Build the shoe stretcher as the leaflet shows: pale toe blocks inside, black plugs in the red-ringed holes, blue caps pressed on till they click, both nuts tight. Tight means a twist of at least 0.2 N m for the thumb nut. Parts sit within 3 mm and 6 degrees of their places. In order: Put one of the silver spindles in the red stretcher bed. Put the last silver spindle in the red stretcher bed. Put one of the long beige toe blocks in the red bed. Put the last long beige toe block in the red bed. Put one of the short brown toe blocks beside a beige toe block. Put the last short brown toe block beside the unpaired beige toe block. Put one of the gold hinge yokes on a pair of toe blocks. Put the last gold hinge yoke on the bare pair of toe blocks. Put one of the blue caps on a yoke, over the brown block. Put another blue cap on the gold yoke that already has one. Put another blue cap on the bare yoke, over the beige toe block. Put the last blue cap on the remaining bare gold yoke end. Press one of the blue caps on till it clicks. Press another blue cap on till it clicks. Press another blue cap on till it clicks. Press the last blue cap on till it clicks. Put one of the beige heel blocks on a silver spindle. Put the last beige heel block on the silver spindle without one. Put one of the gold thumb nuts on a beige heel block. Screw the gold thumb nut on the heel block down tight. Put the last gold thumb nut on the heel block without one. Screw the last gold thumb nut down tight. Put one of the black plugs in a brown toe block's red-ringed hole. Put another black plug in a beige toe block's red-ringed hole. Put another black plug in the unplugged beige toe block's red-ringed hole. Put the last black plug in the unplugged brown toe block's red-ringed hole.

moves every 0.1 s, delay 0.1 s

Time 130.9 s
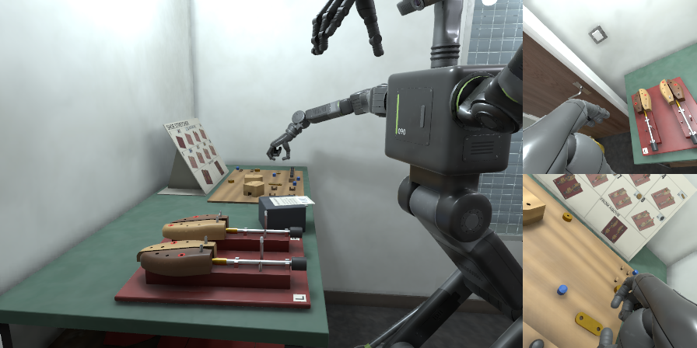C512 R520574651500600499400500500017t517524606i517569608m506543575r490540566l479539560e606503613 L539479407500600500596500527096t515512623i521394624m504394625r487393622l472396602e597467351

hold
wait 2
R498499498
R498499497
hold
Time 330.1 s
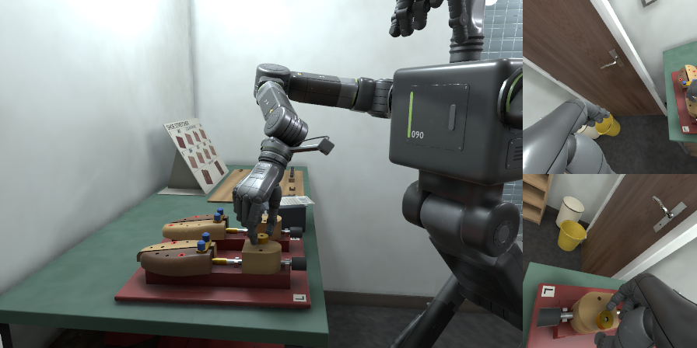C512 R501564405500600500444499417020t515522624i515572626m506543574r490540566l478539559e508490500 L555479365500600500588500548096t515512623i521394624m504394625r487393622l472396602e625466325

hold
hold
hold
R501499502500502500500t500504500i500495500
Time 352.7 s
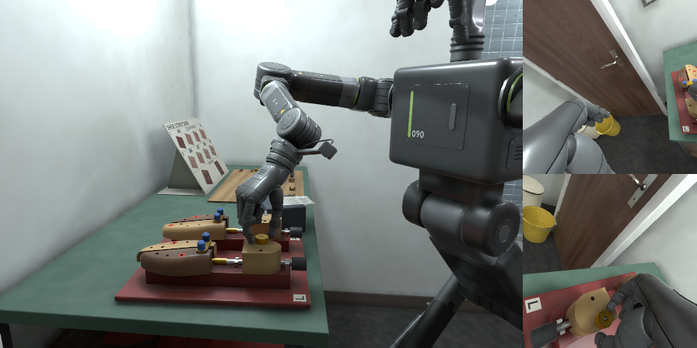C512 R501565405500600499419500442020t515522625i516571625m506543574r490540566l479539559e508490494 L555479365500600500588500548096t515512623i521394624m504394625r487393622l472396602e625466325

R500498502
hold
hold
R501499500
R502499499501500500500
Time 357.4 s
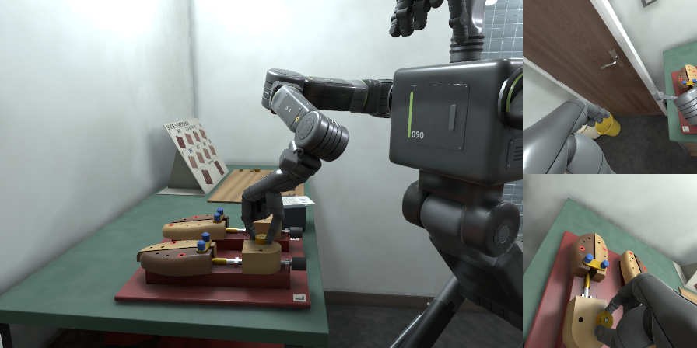C512 R501565404499600500411500545009t519530624i515563625m507545563r490543556l478542550e514495468 L555479365500600500588500548096t515512623i521394624m504394625r487393622l472396602e625466325

R501499500500516500500e505504489
R501499500500518500500
R501498500500519500500
R502498500499519500500e505513489
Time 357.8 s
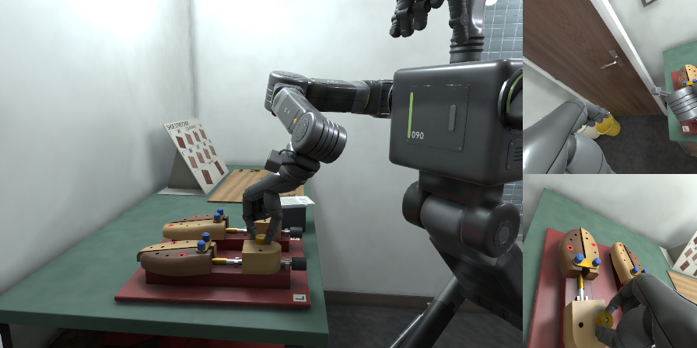C512 R501565404499600501422499563009t518530624i515564625m507545563r490543556l478542550e516497464 L555479365500600500588500548096t515512623i521394624m504394625r487393622l472396602e624466325

R502499500499519500500
R501499500499519500500t502535484
R502499500500519499500
R502499500500519499500
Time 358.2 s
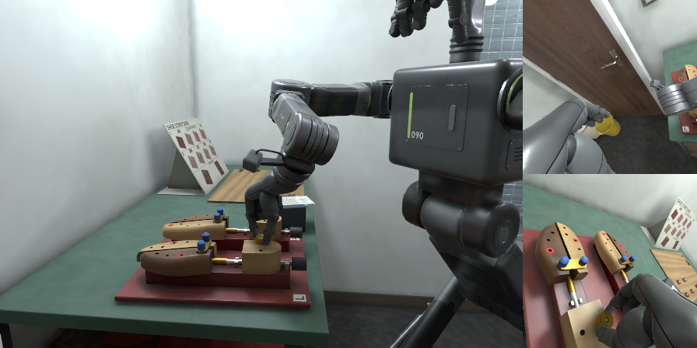C512 R501565404499600500441500581009t517530624i515564625m507545563r490543556l478542550e518501460 L555479365500600500588500548096t515512623i521394624m504394625r487393622l472396602e624466325

R502499500500516500500
hold
hold
hold
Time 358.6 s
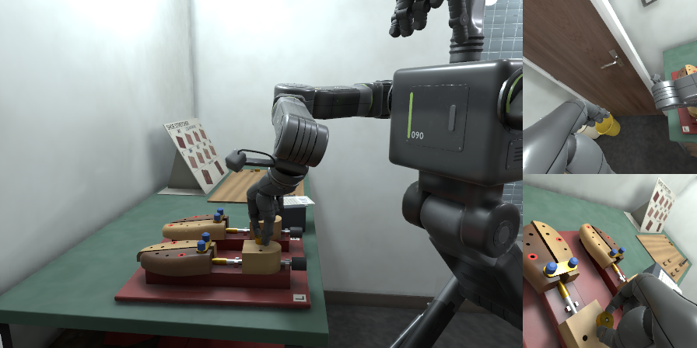C512 R501565404499600501456499590009t516531624i515564625m507545563r490543556l478542550e520504457 L555479365500600500588500548096t515512623i521394624m504394625r487393622l472396602e624466325

R502498500499508499500
R502498500499517499500e507498490
R502499500499522500500
R502499500500522500500e510495486
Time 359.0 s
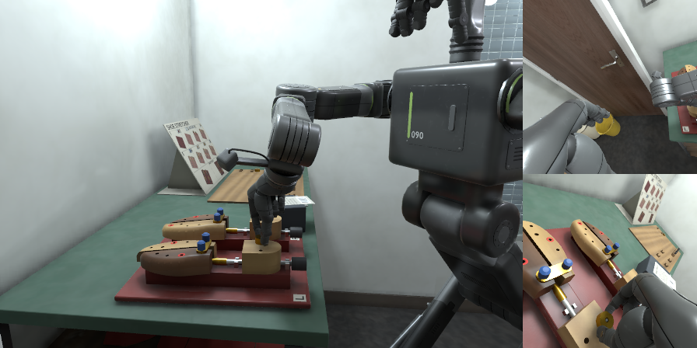C512 R501565404500600500470500595009t515530624i515564625m507545563r490543556l478542550e521504456 L555479365500600500588500548096t515512623i521394624m504394625r487393622l472396602e624466325

R503499500500522500500e510495487
R503498500499522500500e509494487
R503498500499522500500
R503499500499520499500e509499488
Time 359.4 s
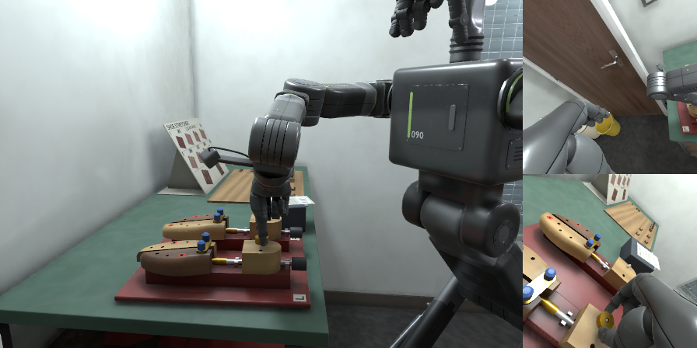C512 R501565404499600501499499600009t513530624i516564625m507545563r490543556l478542550e524502451 L555479365500600500588500548096t515512623i521394624m504394625r487393622l472396602e625466325

R504499500499513499500
hold
R505498499499501499500
Rt508535484i506466482
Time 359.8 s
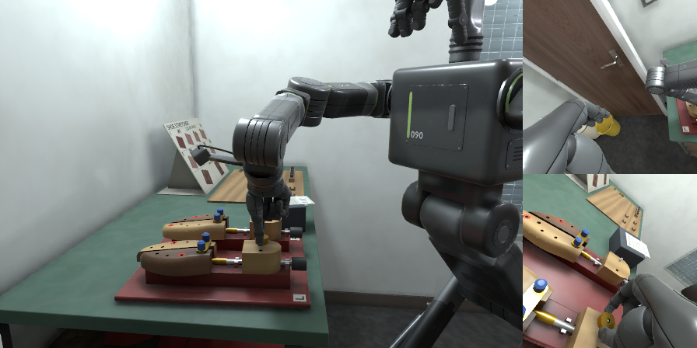C512 R501565404499600501515500599009t513531624i516563625m507545563r490543556l478542550e526502448 L555479365500600500588500548096t515512623i521394624m504394625r487393622l472396602e625466325

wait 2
R504498499t504519494i502482493
R504497499t499500500i499500500
Rt500499500i500501500
R503498500499497500500t500498500i500501500
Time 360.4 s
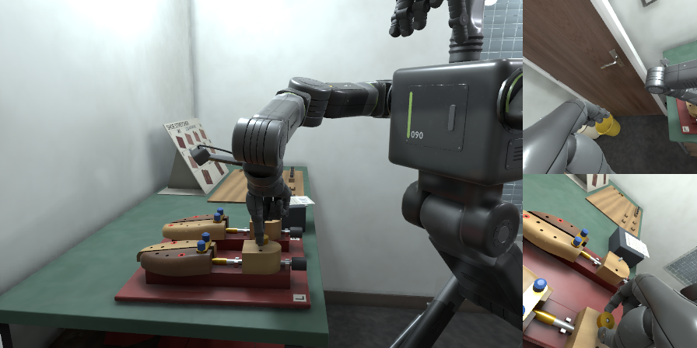C512 R501564404500600501515499599011t513529624i516566626m507545563r490543556l478542550e527502448 L555479365500600500588500548096t515512623i521394624m504394625r487393622l472396602e625466325

R501500501500478500500t499498500i500500499e493501510
R499500502500456500500t499497500i500500499e484502521
R499500502500442500500t500493500i499505500m500499504r500498504l500499503e479502530
R499499501499440500500t501494500i499506500m500498507r500499503e478503534
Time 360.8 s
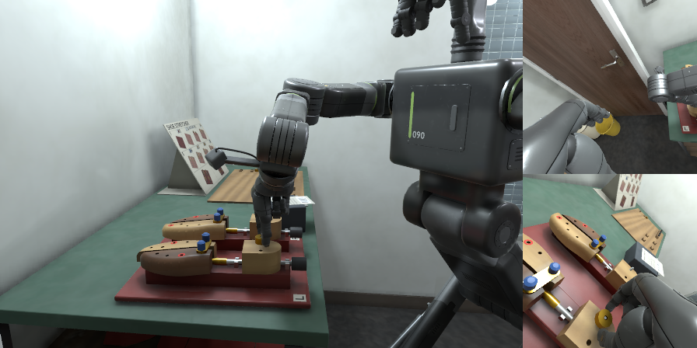C512 R502564404500600501476499597015t513527624i516568625m507545563r490543556l478542550e524502452 L556479365500600500588500548096t515512623i521394624m504394625r487393622l472396602e624466325

R500499501499441500500t502496500i499505500m500498507r500498507l501498506
R501498501500440500500i499500500m500500506r500500504l501499503
R500498501500440500500t501500500i500498500m500500505r500500504
R501499501500444500500r500500502l500500502
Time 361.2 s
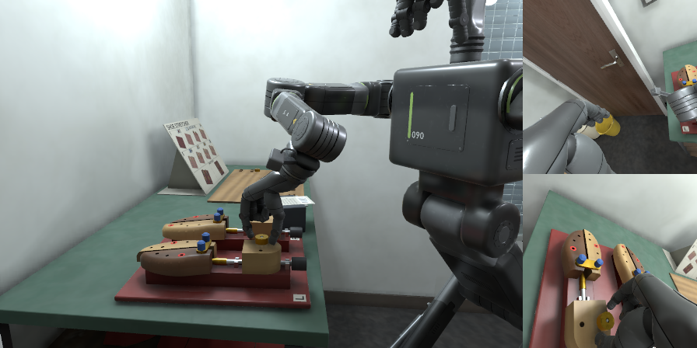C512 R501564404500600500413500549021t514522624i515573625m507543571r490541562l479540556e515500466 L555479365500600500588500548096t515512623i521394624m504394625r487393622l472396602e624466325

R501499502500463500500r500500502
R501498502500484500500
R501499501r500499501l500500502
Rr500499501
